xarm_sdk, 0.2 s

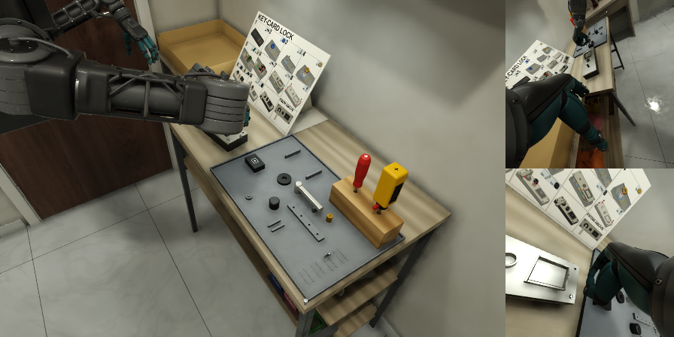R 514 -97 75, -3 -18 -98, 99 -15 0, 0, tips 18 39 105, 19 52 108, 7 44 64, -10 43 57. L 375 397 153, 0 0 -100, -42 91 0, 96, tips 15 12 123, 21 -106 124, 4 -106 125, -13 -107 122. Base. Camera 93 -871 783, 37 60 -71, 85 -53 -1
right.set_servo_cartesian([513.6, -97.1, 74.8, -179.9, 10.6, 81.1])
right.set_gripper_position(0)
right.move_thumb(17.9, 39.0, 105.0)
right.move_index(19.1, 51.8, 107.6)
right.move_middle(6.7, 44.3, 64.1)
right.move_ring(-9.9, 42.7, 57.2)
left.set_servo_cartesian([374.8, 396.6, 152.6, 179.8, 0.0, -155.0])
left.set_gripper_position(850)
left.move_thumb(15.1, 12.0, 123.1)
left.move_index(21.1, -105.7, 124.2)
left.move_middle(4.0, -106.2, 125.3)
left.move_ring(-12.5, -106.9, 121.5)
base.move(0.0, 0.0, 0.0)

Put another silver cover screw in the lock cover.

right.set_servo_cartesian([521.3, -73.6, 64.8, -179.9, 10.6, 84.1])
right.move_thumb(18.3, 41.3, 103.8)
right.move_index(20.1, 48.8, 105.6)
right.move_middle(6.7, 43.8, 64.9)
right.move_ring(-9.9, 42.9, 56.9)
left.set_servo_cartesian([374.9, 396.6, 152.9, 179.9, 0.0, -155.0])
base.move(0.2, 0.0, 0.0)
